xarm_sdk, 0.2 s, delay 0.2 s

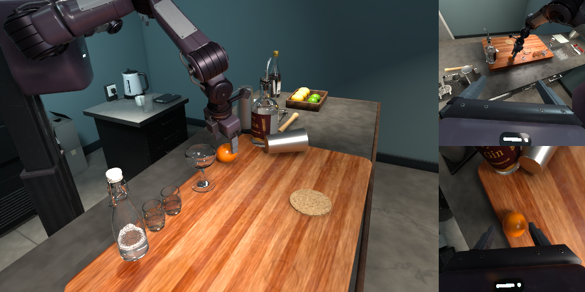R 530 -335 117, 18 31 -93, 38 -90 -23, 72. L 418 88 447, 23 -78 -58, -94 -33 7, 110. Camera 327 -1044 495, 22 86 -47, 96 -27 -4
right.set_servo_cartesian([530.4, -334.7, 116.5, -166.4, -16.3, 19.1])
right.set_gripper_position(558)
left.set_servo_cartesian([417.8, 88.0, 446.6, 172.9, -54.3, -65.0])
left.set_gripper_position(850)

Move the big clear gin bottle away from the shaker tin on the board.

right.set_servo_cartesian([544.3, -321.4, 168.6, -175.7, -28.8, 19.6])
right.set_gripper_position(850)
left.set_servo_cartesian([416.8, 88.8, 446.9, 173.0, -54.3, -65.1])
